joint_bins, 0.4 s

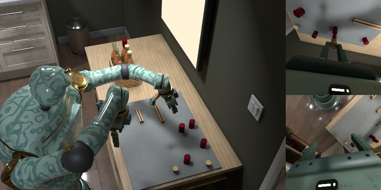R joints 135 6 -96 98 158 -100 119, 346 45 1180, 0 0 -100, 0 100 0, 110. L joints 66 56 -45 107 106 -131 113, 522 367 1041, 31 17 -94, -50 87 -1, 26. Torso joints 335. Base. Camera 632 -703 2161, -18 70 -69, 97 23 -1

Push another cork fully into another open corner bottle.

128 128 128 128 128 128 128 255 108 195 151 166 152 157 103 39 128 128 128 128
